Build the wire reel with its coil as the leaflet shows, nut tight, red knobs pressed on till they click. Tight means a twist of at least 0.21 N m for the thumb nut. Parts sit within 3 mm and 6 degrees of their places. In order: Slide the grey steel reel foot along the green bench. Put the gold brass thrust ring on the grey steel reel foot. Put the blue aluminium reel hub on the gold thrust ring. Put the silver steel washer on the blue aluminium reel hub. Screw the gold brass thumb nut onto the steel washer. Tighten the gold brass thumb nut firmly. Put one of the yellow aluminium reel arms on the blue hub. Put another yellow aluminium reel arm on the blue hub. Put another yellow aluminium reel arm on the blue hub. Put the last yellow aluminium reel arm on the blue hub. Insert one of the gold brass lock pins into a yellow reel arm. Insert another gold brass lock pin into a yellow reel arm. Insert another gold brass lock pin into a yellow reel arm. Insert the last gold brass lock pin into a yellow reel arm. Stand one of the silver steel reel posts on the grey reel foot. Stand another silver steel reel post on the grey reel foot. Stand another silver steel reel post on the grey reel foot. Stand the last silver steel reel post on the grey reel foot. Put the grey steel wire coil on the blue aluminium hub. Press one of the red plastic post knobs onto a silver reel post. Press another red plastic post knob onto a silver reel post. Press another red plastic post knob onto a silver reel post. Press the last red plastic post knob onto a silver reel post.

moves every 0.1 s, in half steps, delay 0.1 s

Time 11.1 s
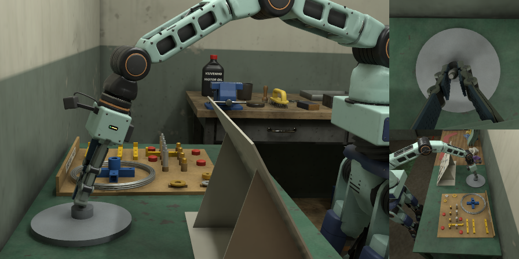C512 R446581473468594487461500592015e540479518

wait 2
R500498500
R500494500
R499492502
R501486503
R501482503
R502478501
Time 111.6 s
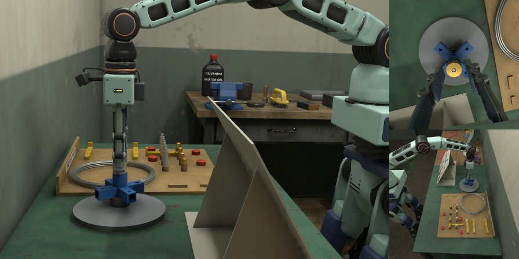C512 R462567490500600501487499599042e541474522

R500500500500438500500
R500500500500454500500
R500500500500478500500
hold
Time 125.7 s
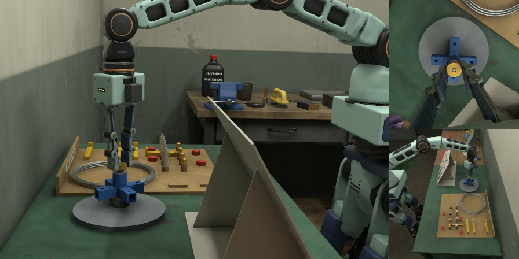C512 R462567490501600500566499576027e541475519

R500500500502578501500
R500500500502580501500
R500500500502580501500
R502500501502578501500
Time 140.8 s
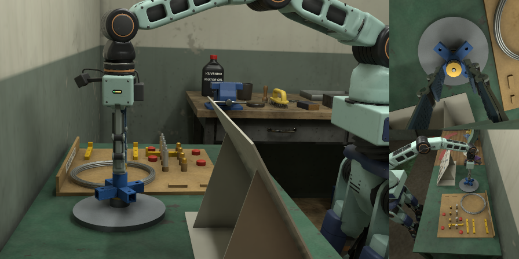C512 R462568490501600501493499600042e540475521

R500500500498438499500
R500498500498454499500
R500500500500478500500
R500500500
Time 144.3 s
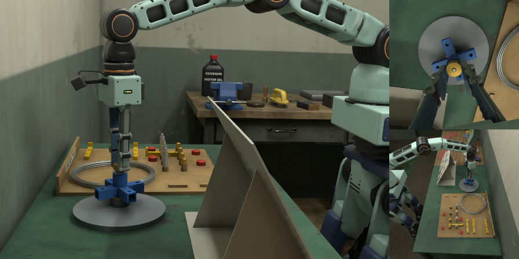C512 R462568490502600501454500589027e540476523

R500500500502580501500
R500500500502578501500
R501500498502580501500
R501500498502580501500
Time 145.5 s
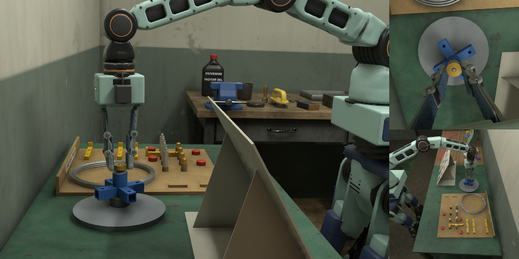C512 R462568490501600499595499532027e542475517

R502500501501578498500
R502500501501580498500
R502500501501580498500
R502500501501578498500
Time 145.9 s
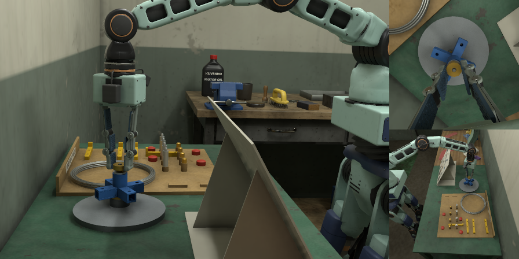C512 R462568490500600498594499466027e543474515

R502500501501578498500
R502500501501580498500
R502500501501562498500
R502500501501530498500
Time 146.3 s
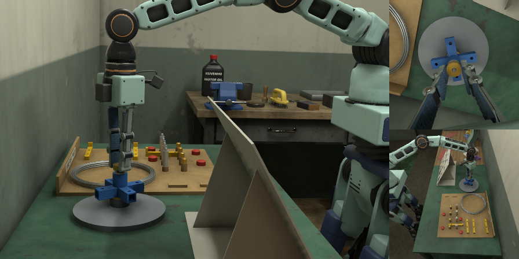C512 R462568490499600498560499420027e545474513

hold
hold
R502500501501500498515
hold
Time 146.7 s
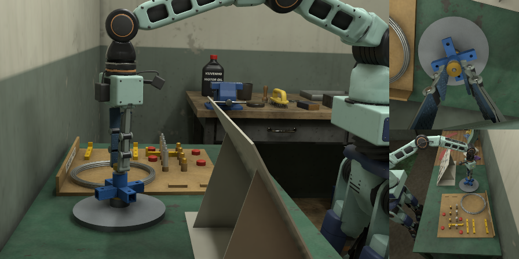C512 R462568490499600499554499416027e545474512

hold
hold
R500500500
hold
hold
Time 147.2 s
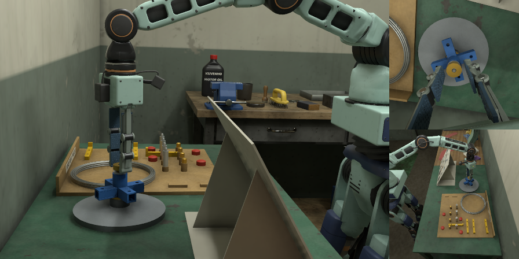C512 R463568490500600499554499416042e545475512

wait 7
R500500500500500500460
R500500500500500500460
R500500500500500500460
R500500500500500500466
hold
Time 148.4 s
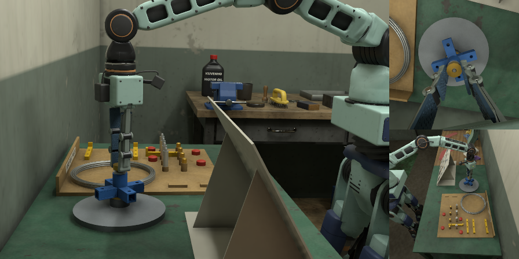C512 R463568490500600499554499416027e545475512

hold
hold
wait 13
R500500500500500500515
hold
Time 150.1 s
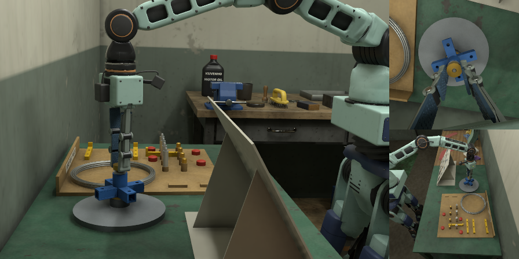C512 R463568490500600499554499416027e545475512

hold
hold
hold
hold
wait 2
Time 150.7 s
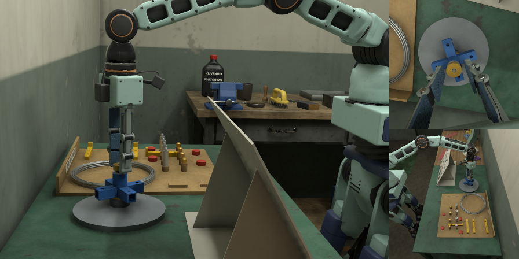C512 R463568490500600499554499416042e545475512

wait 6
R500500500500486500500
R500500500500462500500
R500500500500444500500
R500500500499438502500
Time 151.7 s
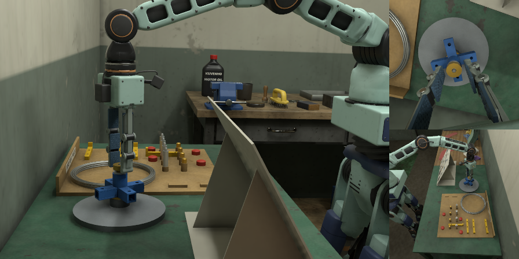C512 R463568490500600499565499424042e544475513

R500500500499438502500
R500500500500440500500
R497500501500440500500
R500500500499438502500
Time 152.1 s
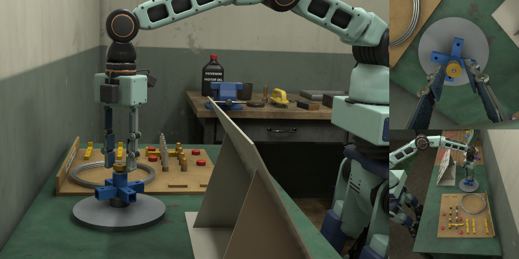C512 R463568491500600499592500461042e544474514

R500500500499440502500
R501500498502438501500
R500500500500438500500
R502500501500440500500
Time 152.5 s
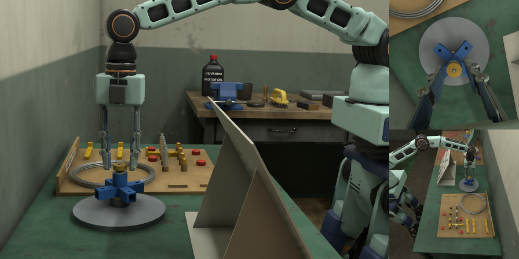C512 R462568490500600499600500507042e543474516

R502498501499440502500
R501498498499438502500
R497500501500440500500
R497502501500440500500
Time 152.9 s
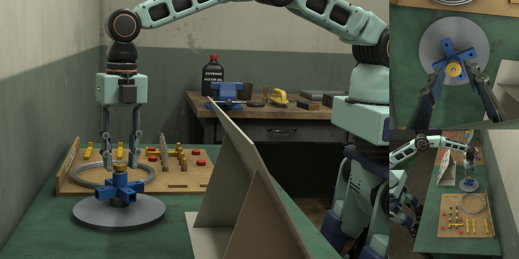C512 R463568490499600499586501551042e543472518

R500502500500440500500
R501498498499438502500
R500500500499438502500
R499500502502440501500
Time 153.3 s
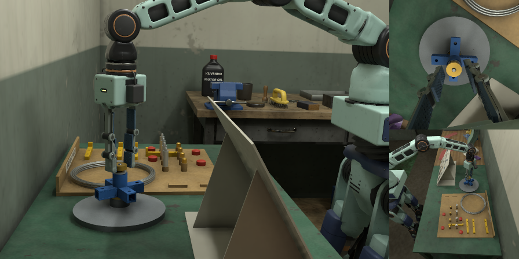C512 R462568490499600498554502584042e542472520

R502500501502440501500
R501500498500440500500
R499500502500440500500
R499502502500440500500
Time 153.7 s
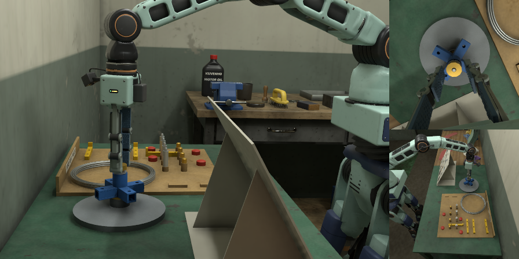C512 R462568490499600499510501599042e541472522

R501500498500440500500
R500500500499438502500
R500500500499438502500
R500500500500452500500
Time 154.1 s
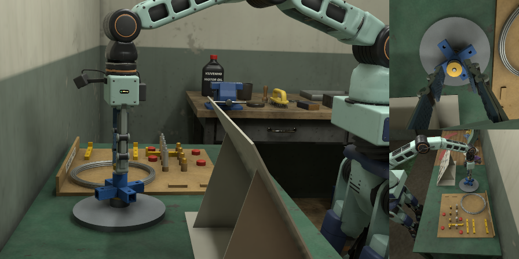C512 R462568490500600499465501594042e540472524

R500500500
R500500500500496500500
hold
R500500500
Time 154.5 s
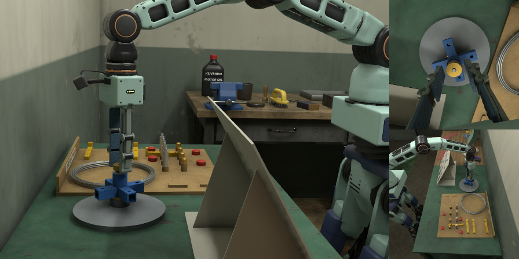C512 R462568490500600498446501584042e540473525

hold
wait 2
R500500500500500500460
R500500500500500500460
R500500500500500500460
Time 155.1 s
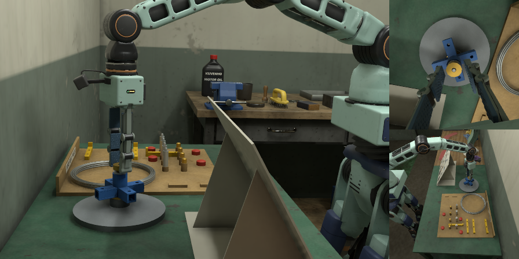C512 R462568490500600498446501584040e540473525

hold
hold
hold
hold
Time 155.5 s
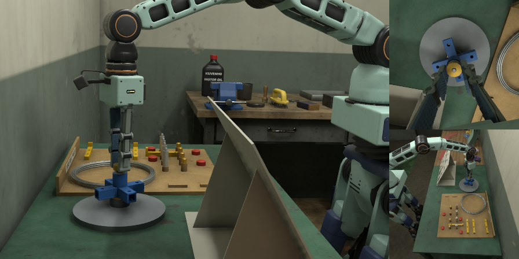C512 R462568490500600498446501584027e540473525

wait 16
R500500500500506500500
R500500500500520500500
R500500500500528500500
R500500500500530500500
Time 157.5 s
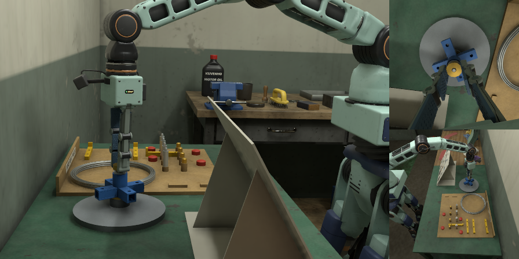C512 R462568490500600498454501589027e540472525

R500500500500532500500
R500500500500530500500
R500500500501530498500
R500500500501530498500
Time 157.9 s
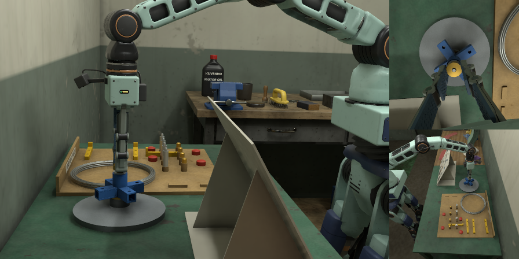C512 R462568490499600499476501597027e541472524

R500500500498530499500
R500500500498532499500
R500500500500530500500
R500500500498530499500
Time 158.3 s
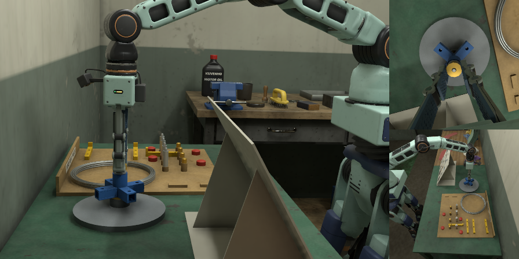C512 R462568490499600499499501600027e541472522

R500500500498530499500
R500500500500530500500
R500500500498532499500
R500500500498532499500
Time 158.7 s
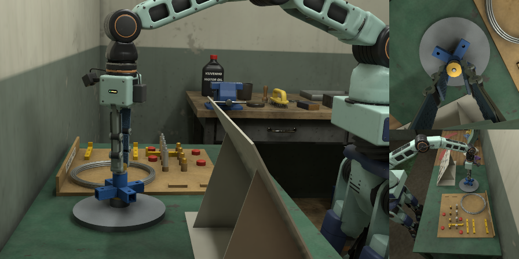C512 R462568490499600499522501598027e541472521

R500500500500530500500
R500500500500530500500
R500500500498524499500
hold
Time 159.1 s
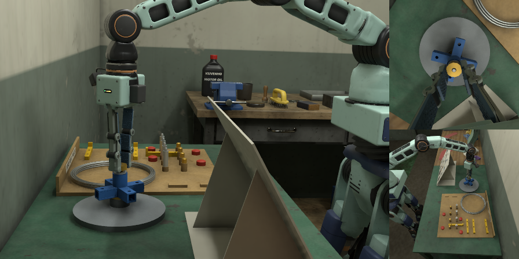C512 R462568490499600499541501591027e542472520

hold
R500500500500504500500
R500500500500530500500
R500500500499560497500
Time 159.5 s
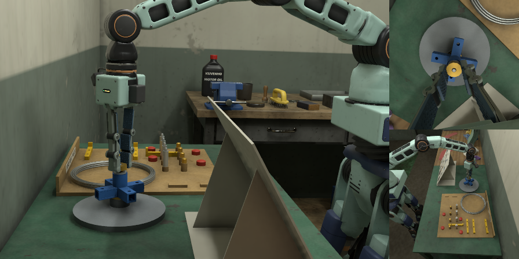C512 R462568490499600499549501587027e542472520

R500500500499572497500
R500500500500574500500
R500500500500576500500
R500500500500500500500
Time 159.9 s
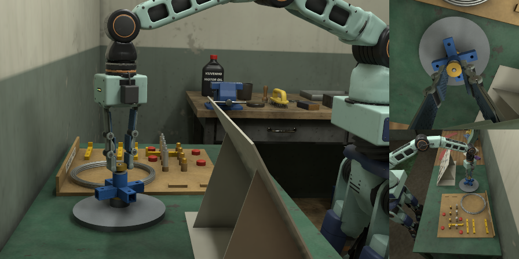C512 R462568490499600499586501551027e543473518

hold
hold
hold
hold
R500500500500500500515
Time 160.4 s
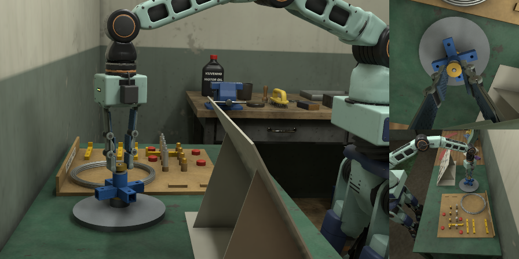C512 R462568490500600499583501555027e542473518

hold
hold
hold
hold
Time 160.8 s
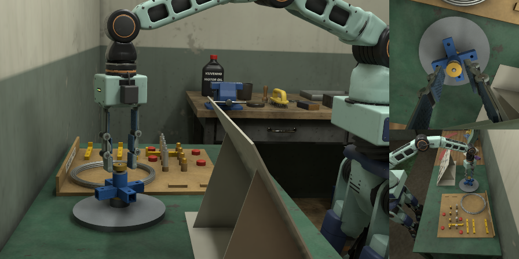C512 R462568490500600499583501555042e542473518

hold
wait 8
R500500500500494500500
R500500500500472500500
R500500500500450500500
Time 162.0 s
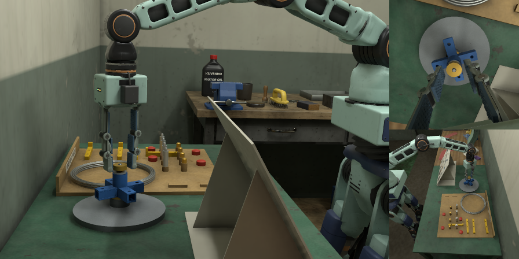C512 R462568490500600499581501559042e542473518

R500500500500440500500
R500500500499438502500
R500500500499440502500
R499500502500440500500
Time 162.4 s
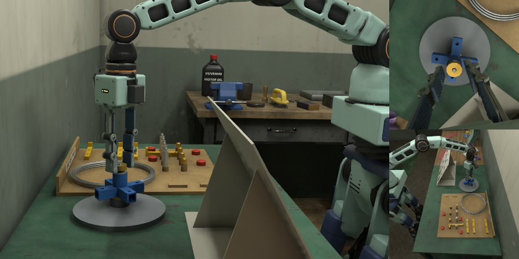C512 R462568490499600498547502588042e542473520

R500500500500438500500
R500500500500438500500
R500500500499444502500
R500502500500468500500
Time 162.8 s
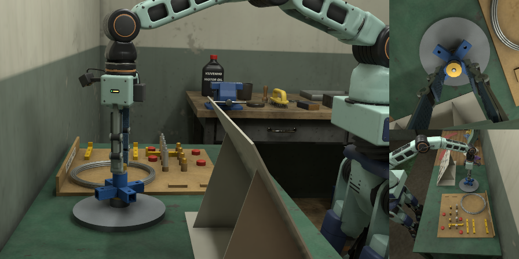C512 R462568490500600498503502600042e541473522

R500500500500490500500
R501500498
hold
hold
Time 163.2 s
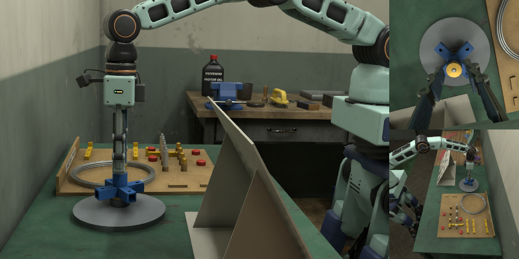C512 R462568490500600498494502600042e541473523

R501500498
hold
hold
R500500500500500500460
R500500500500500500460
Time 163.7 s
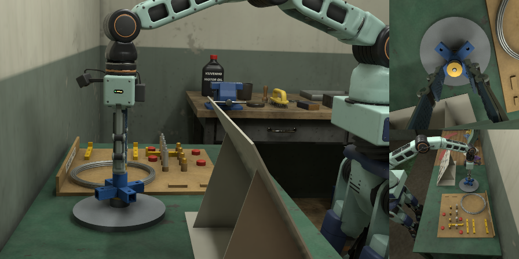C512 R462568490500600498494502600042e541473523

R500500500500500500460
hold
hold
hold
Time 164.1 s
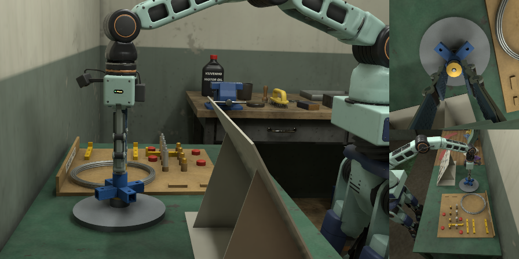C512 R462568490500600498494502600029e541473523

hold
hold
hold
hold
hold
hold
R500500500
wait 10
R500500500500502500500
R500500500500510500500
R500500500500518500500
R500500500500520500500
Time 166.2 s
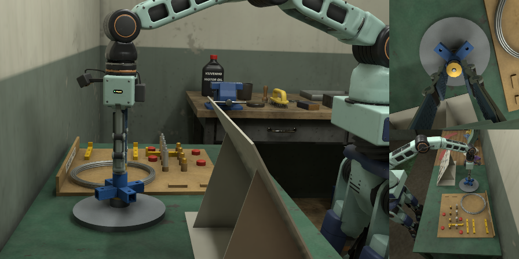C512 R462568490500600498498502600029e541473522

R500500500500516500500
R500500500500512500500
R500500500500508500500
R500500500500506500500
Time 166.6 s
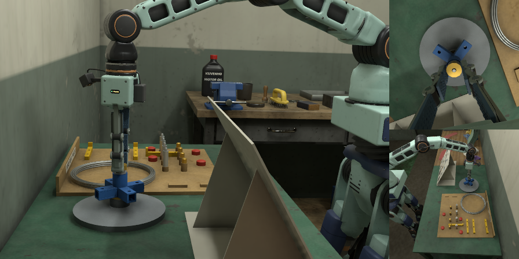C512 R462568490499600499509501600028e541472522

R500500500500508500500
R500500500500508500500
R500500500500508500500
R500500500500506500500
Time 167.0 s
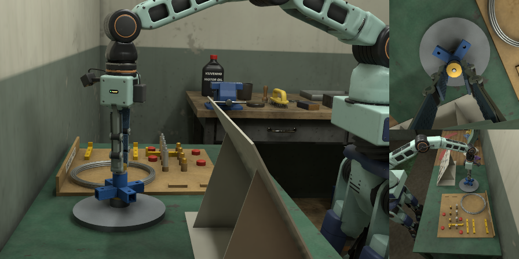C512 R462568490499600499515501599028e541472522

R500500500498508499500
R500500500498514499500
R500500500500518500500
R500500500500522500500
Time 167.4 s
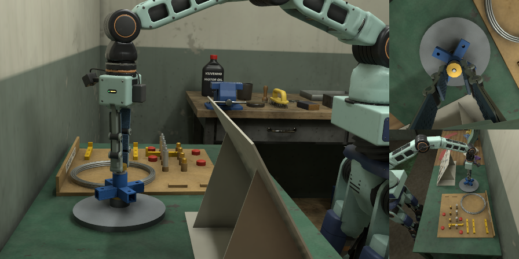C512 R462568490499600498522502598027e541472521

R500500500500496500500
hold
hold
hold
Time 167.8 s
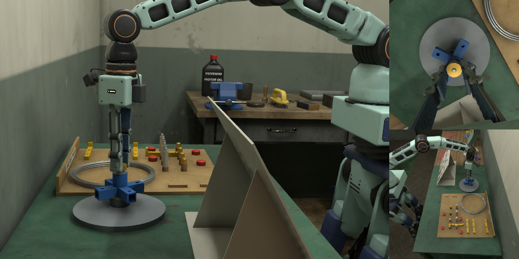C512 R462568490499600499523501597027e541472521

hold
R500500500500498500515
hold
hold
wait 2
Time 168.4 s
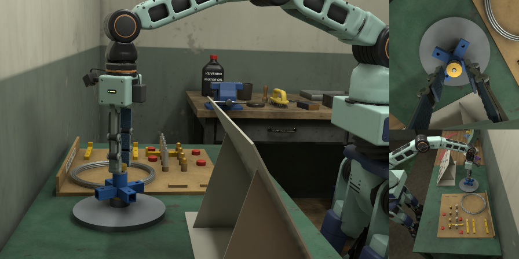C512 R462568490499600499522501597042e541472521

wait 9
R500500500500504500503
R500500500500508500495
R500500500500514500500
R500502500503518499495
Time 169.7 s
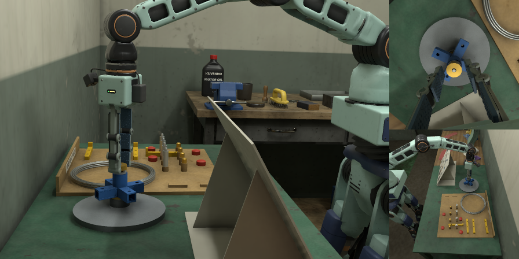C512 R462568490499600499525501597041e541472521

R498502499503514499500
R499502497500510500500
R500500500500506500500
hold
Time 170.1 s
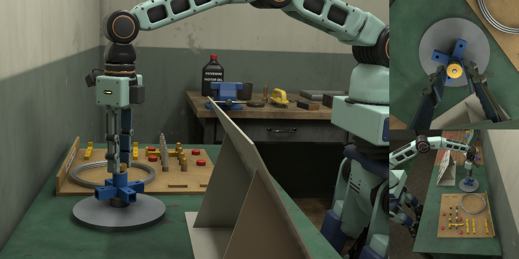C512 R462569490500600500535500594036e541474520

hold
R500500500500500500464
hold
hold
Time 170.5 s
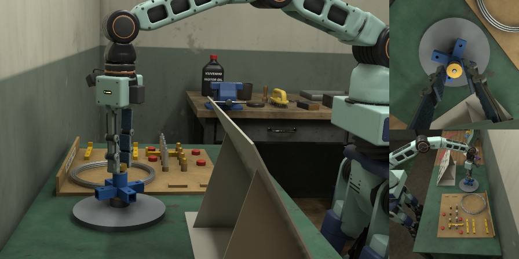C512 R462568490500600500536500593035e541474520

hold
hold
hold
hold
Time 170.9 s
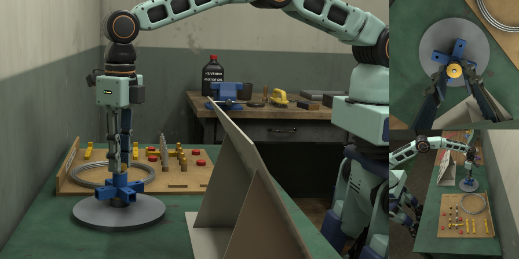C512 R462568490500600500536500593028e541474520

hold
hold
hold
R500500500500502500500
R500500500500506500500
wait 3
R501500498500502500514
R501500498500500500500
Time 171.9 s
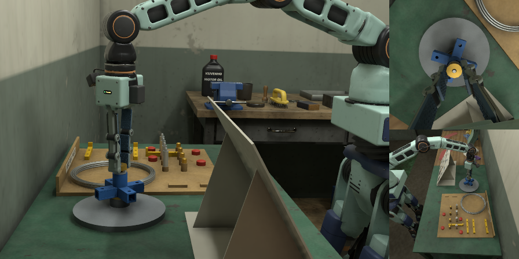C512 R462568490500600500537500593028e541474520

hold
hold
hold
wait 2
R499492502
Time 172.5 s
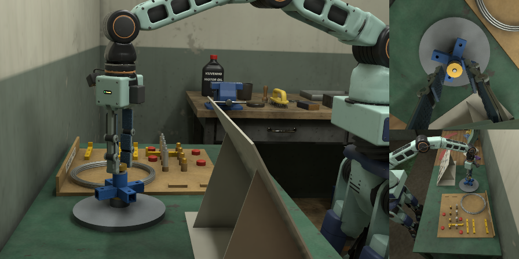C512 R462568490500600500537500593042e541474520

R501484503
R501474503
R501472504500498500500
R498472512500492500500
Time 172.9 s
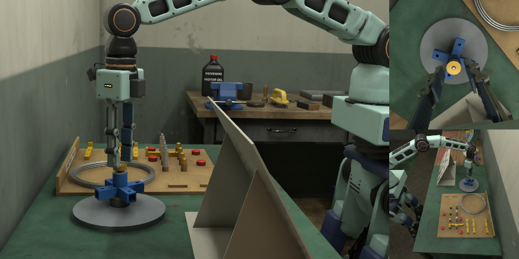C512 R462564490500600500537500593042e542472520

R501476522500488500503
R502484537500480500500
R502492549500472500500
R501498559500466500494
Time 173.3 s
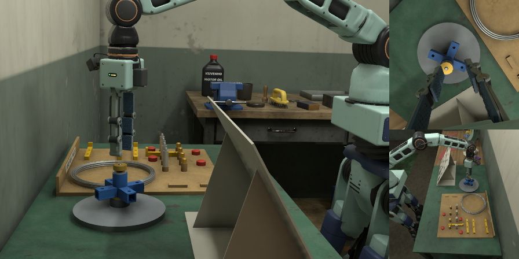C512 R462560497499600500525500597045e543467523

R502502562501466498500
R500502561501466498500
R500502561500466500500
R500502561500466500500
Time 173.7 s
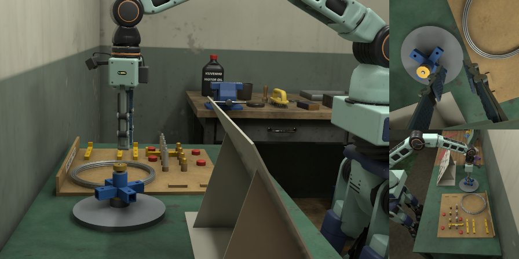C512 R463560508500600500502500600039e543462531

R503502560500464500500
R503500560500464500500
R502500562500466500497
R502500562500466500500
